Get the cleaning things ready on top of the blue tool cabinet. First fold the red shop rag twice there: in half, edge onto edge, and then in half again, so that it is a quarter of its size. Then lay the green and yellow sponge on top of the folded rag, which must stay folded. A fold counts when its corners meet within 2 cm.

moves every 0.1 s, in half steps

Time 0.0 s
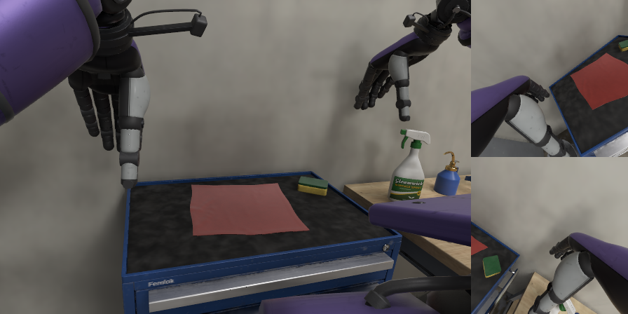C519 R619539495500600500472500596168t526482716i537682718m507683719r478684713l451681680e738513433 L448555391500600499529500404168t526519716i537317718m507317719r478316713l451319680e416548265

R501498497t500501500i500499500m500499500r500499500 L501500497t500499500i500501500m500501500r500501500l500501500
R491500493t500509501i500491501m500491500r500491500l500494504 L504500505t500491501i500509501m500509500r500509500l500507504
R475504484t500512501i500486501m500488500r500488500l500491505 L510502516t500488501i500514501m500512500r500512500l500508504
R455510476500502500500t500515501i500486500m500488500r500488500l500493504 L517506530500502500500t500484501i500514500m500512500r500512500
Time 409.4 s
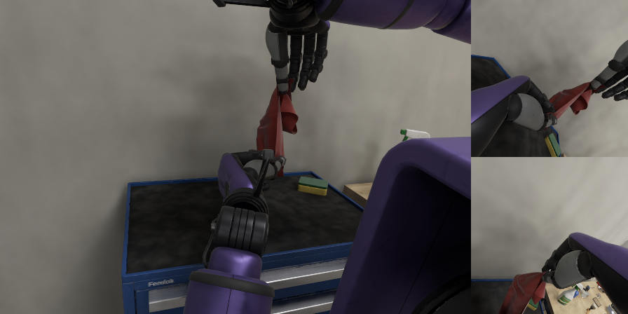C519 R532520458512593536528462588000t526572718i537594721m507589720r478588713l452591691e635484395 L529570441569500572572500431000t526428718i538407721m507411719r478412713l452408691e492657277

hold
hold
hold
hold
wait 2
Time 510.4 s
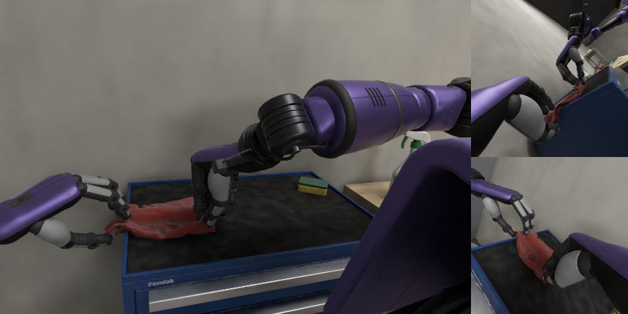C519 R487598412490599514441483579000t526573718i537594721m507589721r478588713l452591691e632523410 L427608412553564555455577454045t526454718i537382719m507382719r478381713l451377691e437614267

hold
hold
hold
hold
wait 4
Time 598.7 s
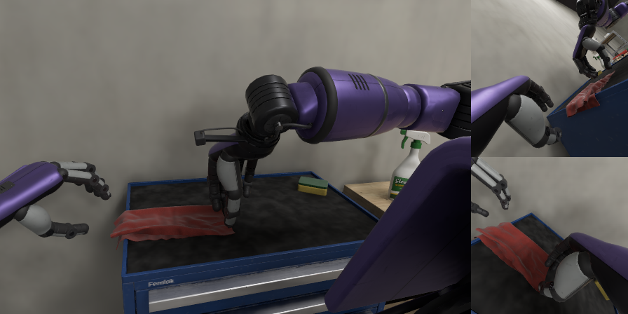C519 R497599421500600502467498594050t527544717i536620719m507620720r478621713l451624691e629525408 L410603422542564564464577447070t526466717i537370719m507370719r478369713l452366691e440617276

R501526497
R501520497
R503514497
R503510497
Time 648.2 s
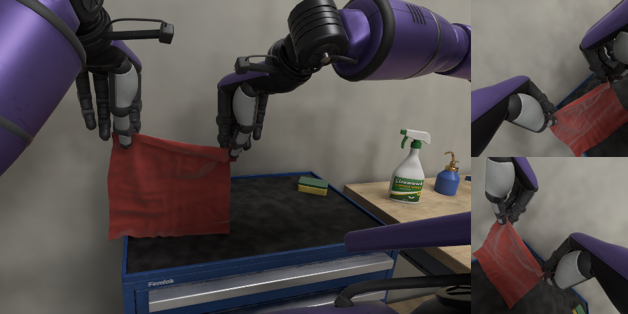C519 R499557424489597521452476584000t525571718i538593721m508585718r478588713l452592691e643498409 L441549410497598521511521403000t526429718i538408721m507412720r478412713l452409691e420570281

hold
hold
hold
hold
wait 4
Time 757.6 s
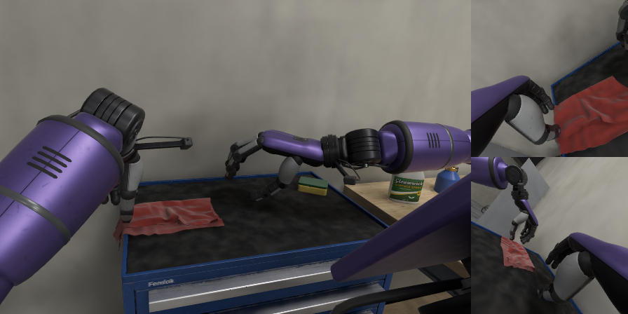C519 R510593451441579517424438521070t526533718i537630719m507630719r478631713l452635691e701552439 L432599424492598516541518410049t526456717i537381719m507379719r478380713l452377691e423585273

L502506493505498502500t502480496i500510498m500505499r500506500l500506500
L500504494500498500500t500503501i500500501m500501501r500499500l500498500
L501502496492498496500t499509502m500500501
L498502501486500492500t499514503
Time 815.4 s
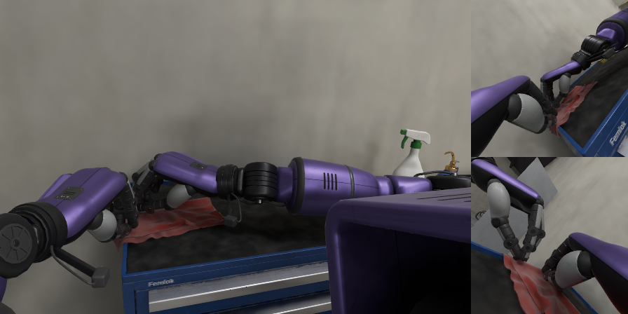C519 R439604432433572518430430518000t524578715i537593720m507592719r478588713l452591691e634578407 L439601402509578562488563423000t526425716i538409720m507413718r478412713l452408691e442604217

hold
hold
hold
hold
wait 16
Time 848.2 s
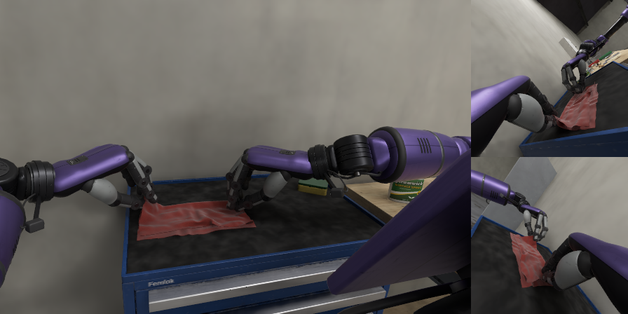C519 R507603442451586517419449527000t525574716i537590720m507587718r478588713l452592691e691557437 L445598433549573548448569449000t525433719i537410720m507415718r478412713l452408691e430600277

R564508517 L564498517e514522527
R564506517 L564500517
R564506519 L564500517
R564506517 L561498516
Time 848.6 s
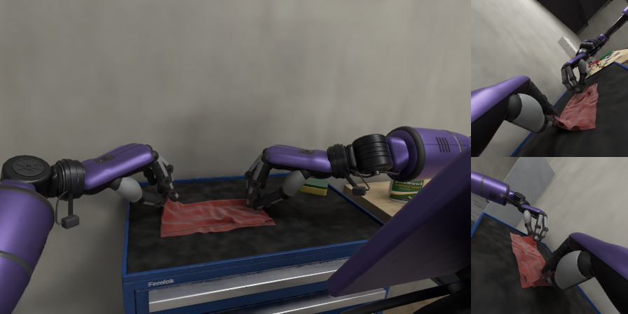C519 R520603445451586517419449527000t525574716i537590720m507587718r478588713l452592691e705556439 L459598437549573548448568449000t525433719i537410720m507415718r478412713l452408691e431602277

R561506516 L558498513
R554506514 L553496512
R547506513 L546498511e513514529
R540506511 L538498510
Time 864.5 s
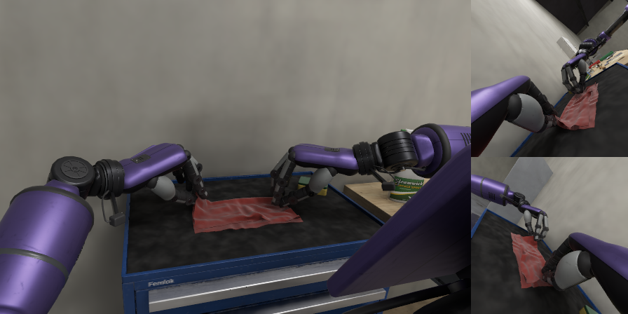C519 R538603451453587516418450527000t525574716i537590720m507587718r478588713l452592691e722552439 L477598442549572549449569450000t525433719i537410720m507415718r478412713l452408691e434606280

hold
hold
hold
hold
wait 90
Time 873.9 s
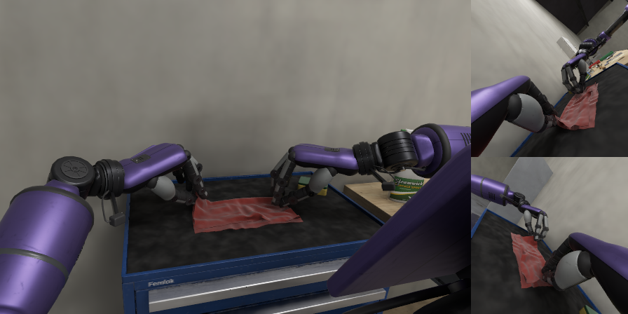C519 R538603451453587516418450527000t525574716i537590720m507587718r478588713l452592691e722552439 L477598442549572549449569450000t525433719i537410720m507415718r478412713l452408691e434606280

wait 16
L499496498
L502492499498506501500
L504486501494512502500
L507482502493518505500
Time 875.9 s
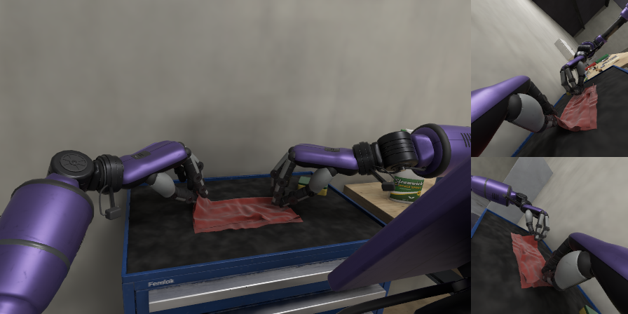C519 R538603451453587516418450527000t525574716i537590720m507587718r478588713l452592691e722553439 L477597443552573544445568451000t525433719i537410720m507415718r478412713l452408691e434605284

L509478501491522505500
L511476500491524505500
L511474502491522505500
L515476501489522506500
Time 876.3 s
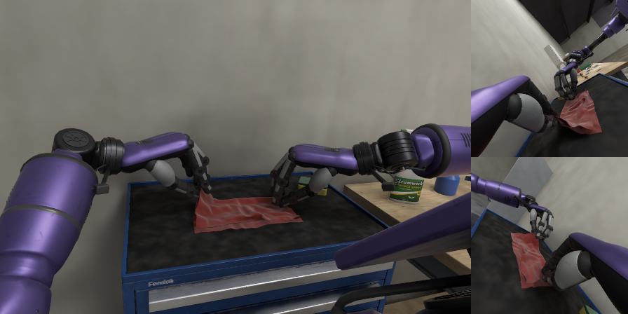C519 R538603451453587516418450527000t525574716i537590720m507587718r478588713l452592691e722553439 L480593442556577529435563458000t525433719i537410720m507415718r478412713l452408691e434599299

L515476499488522509500
L517478500489520510500
L519476499489518510500
L520478497489520510500
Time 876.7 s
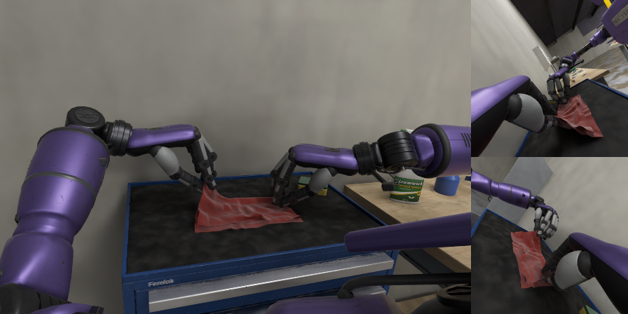C519 R538603451453587516418450527000t525574716i537590720m507587718r478588713l452592691e722553439 L483589441556582513425556465000t525433719i537410720m507415718r478412713l452408691e437591314

L520476497490520512500e523448585
L522478496488520513500e526446582
L524478496489518510500
L522482496491516510500
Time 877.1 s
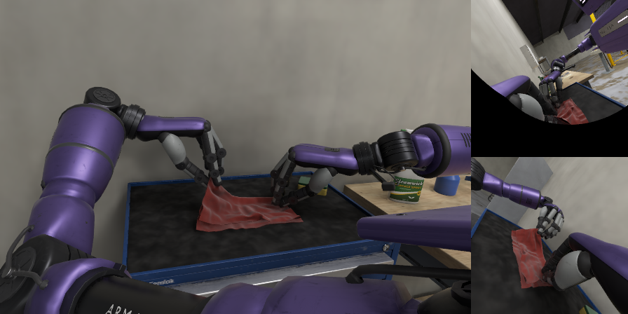C519 R538603451453587516418450527000t525574716i537590720m507587718r478588713l452592691e722552439 L487585440551586499417549472000t525433719i537410720m507415718r478412713l452408691e440582328

L518486496493514509500
L511490496494510506500
L509492497497506503500
hold
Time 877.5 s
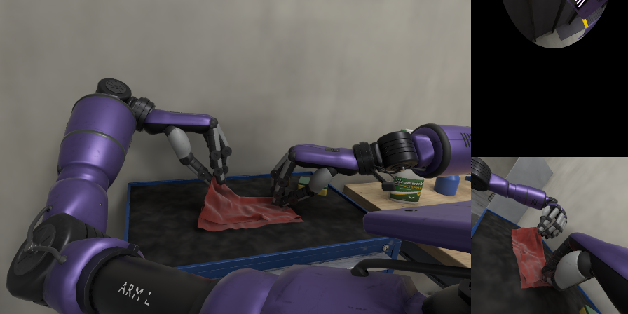C519 R538603451453587516418450527000t525574716i537590720m507587718r478588713l452592691e722552439 L490583439547588490413544478000t525433719i537410720m507415718r478412713l452408691e443577335

L503498497501500502500
hold
hold
hold
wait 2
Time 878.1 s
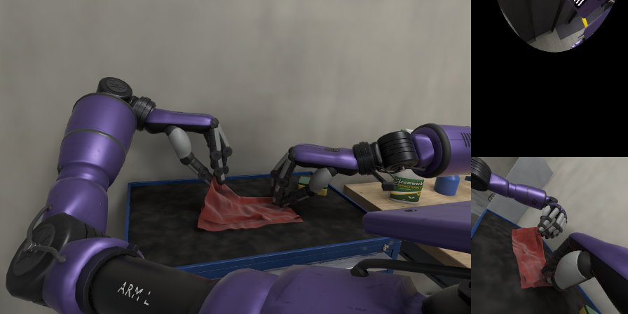C519 R538603451453587516418450527000t525574716i537590720m507587718r478588713l452592691e722552439 L490583439546588491413544477000t525433719i537410720m507415718r478412713l452408691e443577335

hold
hold
hold
hold
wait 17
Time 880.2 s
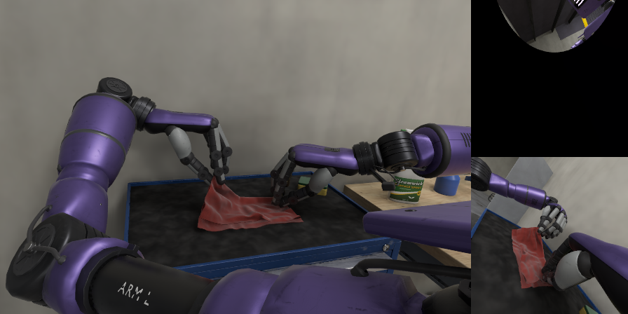C519 R538603451453587516418450527000t525574716i537590720m507587718r478588713l452592691e722552439 L490583439546588491413544477000t525433719i537410720m507415718r478412713l452408691e443577335

hold
hold
hold
hold
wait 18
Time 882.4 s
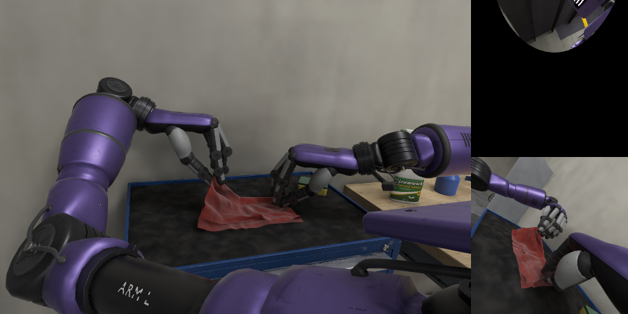C519 R538603451453587516418450527000t525574716i537590720m507587718r478588713l452592691e722552439 L490583439546588491413544477000t525433719i537410720m507415718r478412713l452408691e443577335

hold
hold
hold
hold
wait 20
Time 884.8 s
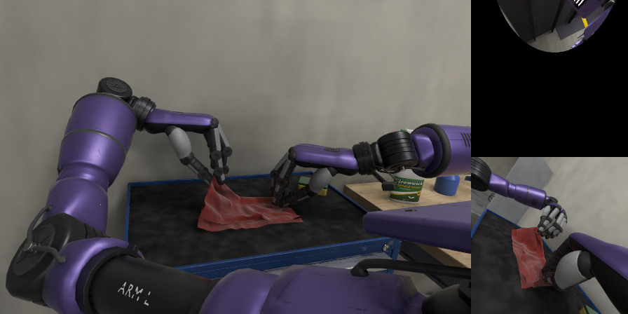C519 R538603451453587516418450527000t525574716i537590720m507587718r478588713l452592691e722552439 L490583439546588491413544477000t525433719i537410720m507415718r478412713l452408691e443577335

hold
hold
hold
hold
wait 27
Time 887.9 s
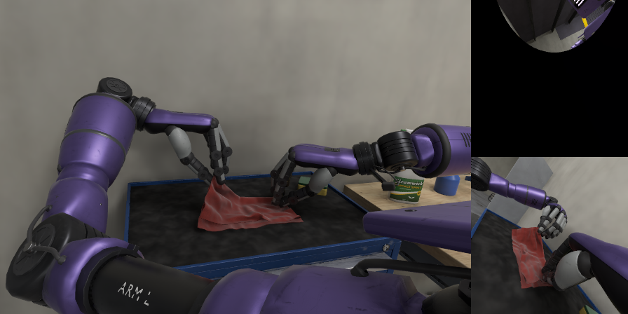C519 R538603451453587516418450527000t525574716i537590720m507587718r478588713l452592691e722552439 L490583439546588491413544477000t525433719i537410720m507415718r478412713l452408691e443577335

hold
hold
hold
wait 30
Rt503517494i499486495e491520499
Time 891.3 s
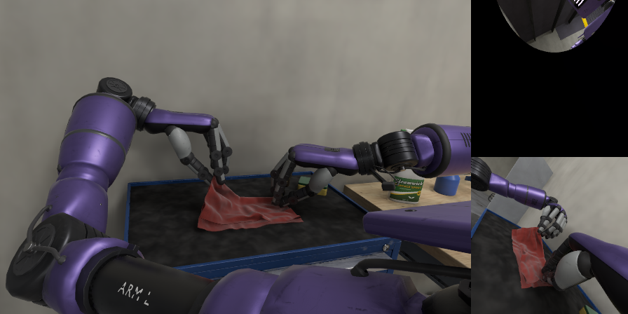C519 R538603451453587516418450527000t525574716i537590720m507587718r478588713l452592691e722552439 L490583439546588491413544477000t525433719i537410720m507415718r478412713l452408691e443577335

Rt503515495i499487495m500497499e490538497
Rt503513496e494550496
Rt502512496i498488496m500498499e494554494
Rt502511496e493556492
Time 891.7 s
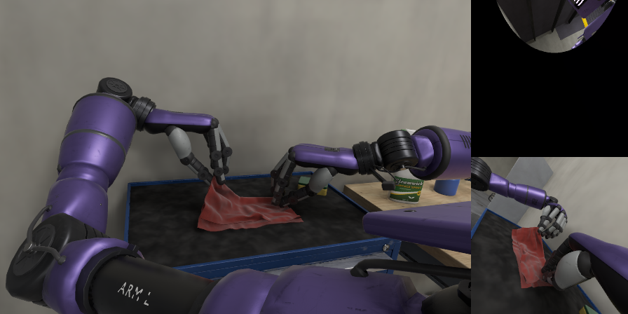C519 R538603451453587516418450527000t526575716i538591721m507588718r478588713l452592691e722560438 L490583439546588491413544477000t525433719i537410720m507415718r478412713l452408691e443577335

Ri498488496e490558491
Rt502510497e492560490
Re490560489
Ri499489496e489560487
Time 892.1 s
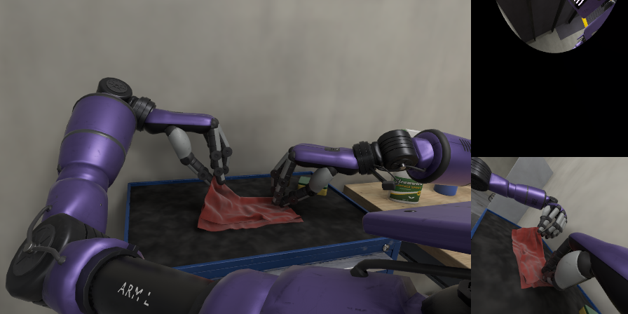C519 R538603451453587516418450527000t525574716i537591721m507588718r478588713l452592691e721571436 L490583439546588491413544477000t525433719i537410720m507415718r478412713l452408691e443577335

Re486558486
R501496496t502505498i499494497m500502500r500504500l499503501 L501498497501498502500
R498478490t501487501i500509501m500517502r500511500l499511501e491490503 L504498499499496503500
R496462478505500496500t502479502i500523501m500525502r500531502l499527501 L504496499498494505500
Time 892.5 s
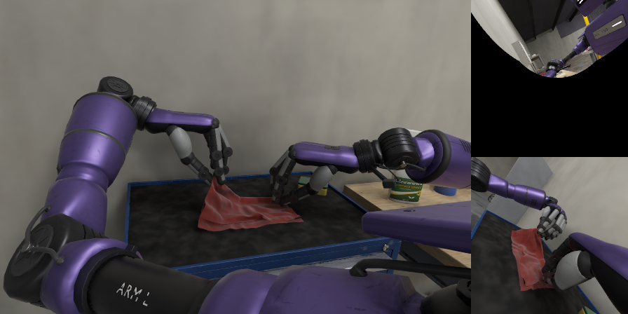C519 R537601450453587516418450527001t526569717i537594720m507597719r478596713l451599692e720576435 L490583439545589491413542475000t525433719i537410720m507415718r478412713l452408691e443577334

R493454464511500490500t502474502i501527500m500530502r501524500l500529499 L506496498498494507500
R488460449517502483500t500476500i499520499m500519499r501514499l501520499 L506494498499492509500
R480468439522502479500t499486499i499513498m500511499r500510498l501511499 L506496498497492510500
R475476430523500477500 L504496499499492509500
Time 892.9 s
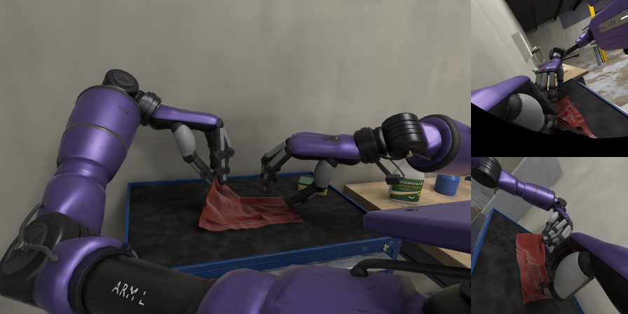C519 R535593440463589528413456522054t526542717i537621719m507622719r478620712l452626691e711567437 L491583439539592491411535470000t525433719i537410720m507415718r478412713l452408691e441576333

R473482427523500477500t500498500 L506496498499492509500
R470484424523500477500i500501500 L506494498499492509500
R466488423523500477500 L506494498498492507500
R459490428523498475500 L504496499498492507500
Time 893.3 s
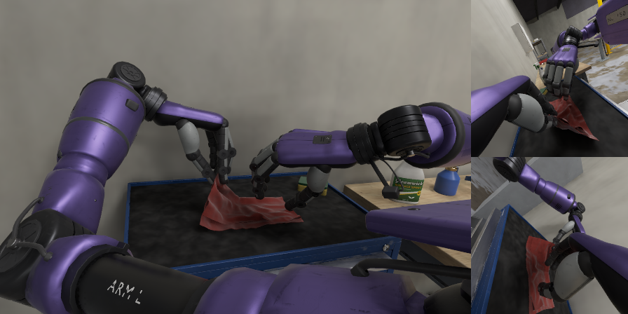C519 R529591426477587543407468517056t526540717i537623719m507623719r478624712l452627691e691553438 L491583439533594491411528464000t525433719i537410720m507415718r478412713l452408691e440574331

R454494434523498475500 L504498499498490507500
R450494446523498477500e392454471 L506496498499492509500
R447496455522496479500 L508494497499492509500
R441500462520494480500e410442463 L508494499499492509500
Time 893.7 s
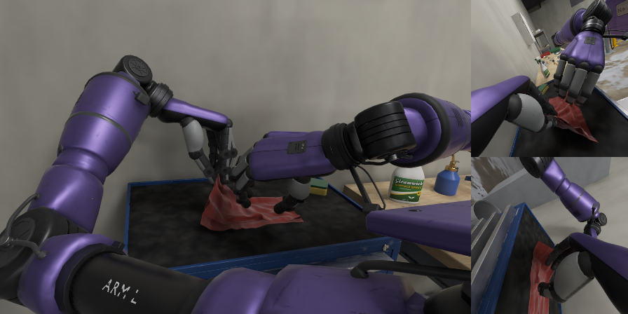C519 R521590418491583555403481512056t526540717i537623719m507623719r478624712l452627691e666540431 L492583439528596491412522458000t525433719i537410720m507415718r478412713l452408691e438573330

R435498466521490482500e416420456 L504496501499492509500
R429498464521488482500 L504496499498492507500
R428500465518488485500 L506494498498492507500
R426504467517488488500 L508498499499492509500
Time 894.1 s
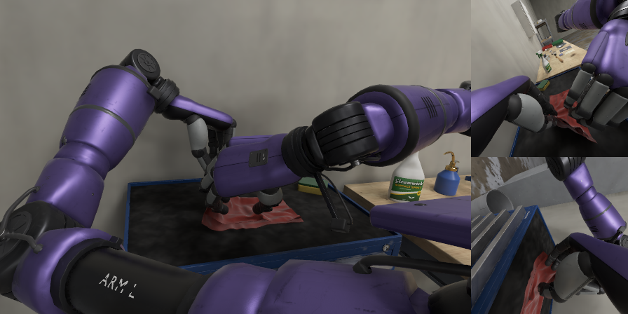C519 R504590411502573568400498504056t526540717i537623719m507623719r478624712l452628691e644524419 L492583440521597490414514452000t525433719i537410720m507415718r478412713l452408691e438570329

R426504472517488488500 L506496500499492509500
R435502473514490491500e442510457 L506496498498494507500
R447502477511490496500e455530470 L503494497500494506500
R460502485508490499500e476544487 L504496499499496504500e508494516
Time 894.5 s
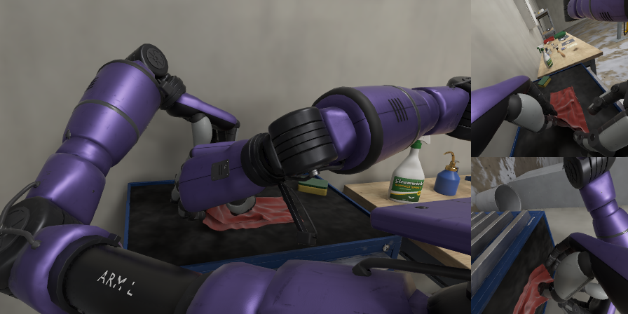C519 R492591407507566575400509501056t526540717i537623719m507623719r478624712l452628691e628522406 L493582440516598489415508447000t525433719i537410720m507415718r478412713l452408691e437569330

R471502491507492502500e489546500 L504496501501498502500
R483498494503494503500e498534505 L504494499501498502500
R494500496501496504500e507526512
Re511518513
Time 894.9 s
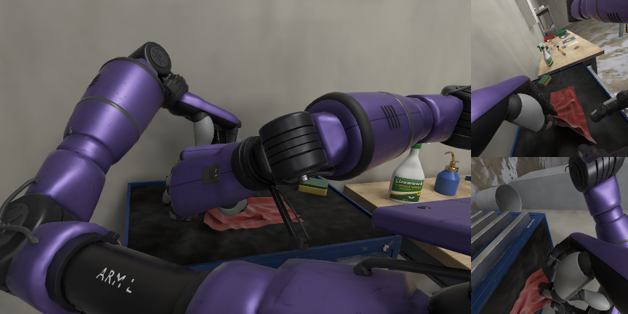C519 R488591406505564577401510498056t526540717i537623719m507623719r478624712l452628691e624527403 L493582440515598489416506446000t525433719i537410720m507415718r478412713l452408691e437567329

hold
hold
L501498497
hold
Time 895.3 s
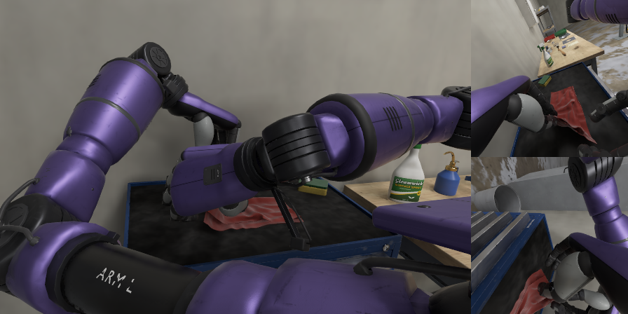C519 R488591406504564577400509497056t526540717i537623719m507623719r478624712l452628691e625527404 L493582440515598489416507446000t525433719i537410720m507415718r478412713l452408691e437567329

Rt500503500i500498500m500498500r500498500l500498500
R501502504504500501500t500502500i500500501m500499500r500496500l500496500
R501504508509500501500t500506499i500498500m500498500
R503508514511500502500t500499500i500499500m501500500
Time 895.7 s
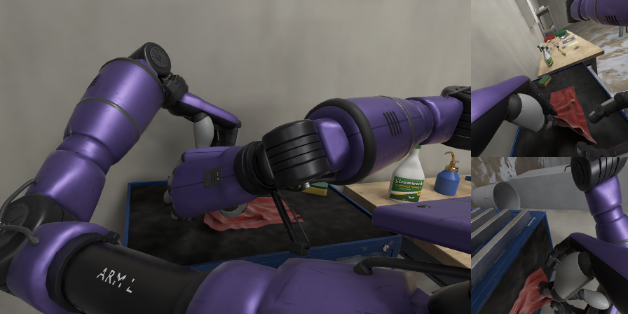C519 R488592408503561579400508498051t527544717i537622720m507621719r478621712l452624691e625527404 L493582440515598489416507446000t525433719i537410720m507415718r478412713l452408691e437567329

R505510519516498503500t500504499i500497499m500498499
R508512523518498502500t500499501i500498500m500498500
R510510522516498503500t500501500m500499500
R511506517513498502500t500506499i500497499m500499500
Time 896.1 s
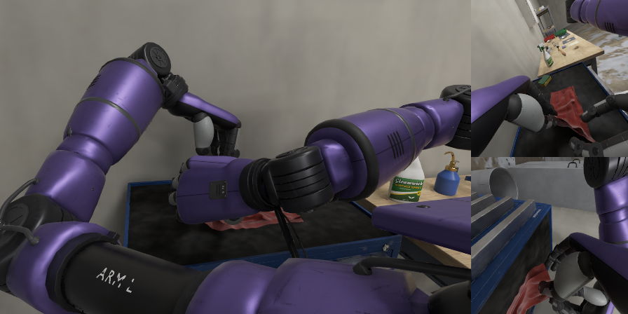C519 R489593413501551586400506497049t526545717i537620719m507620719r478620712l452624691e626527405 L493582440515598489416507446000t525433719i537410720m507415718r478412713l452408691e437567329

R511504513509500501500t500501500i500499500
R509504507506500500500t500504500i500498500m500499500
R506502504504500499500t500497501i500501501e507516508
R503500501502500499500e502518506
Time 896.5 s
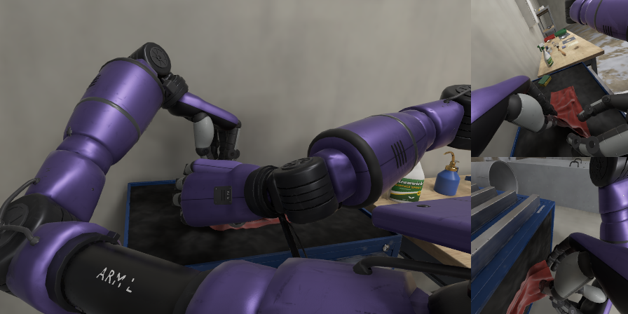C519 R491594416500547588400505497045t527547717i537618719m507619719r478620712l452624691e627527406 L493582440515598489416507446000t525433719i537410720m507415718r478412713l452408691e437567329

Re505516507
R501498497
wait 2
Rt500499500
Rt500505500i500494500m500496500r500496500l500495500
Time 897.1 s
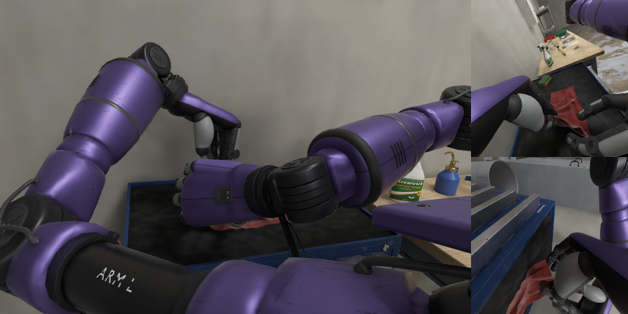C519 R491594416500547588400506497047t526545718i537619720m507619719r478620712l452624691e627528407 L493582440515598489416507446000t525433719i537410720m507415718r478412713l452408691e437567329

Rt500505500
Ri500494500m500496500r500496500l500495500
Rt500504500i500494500m500496500r500496500l500495500
Ri500494500m500496500r500496501l500495500
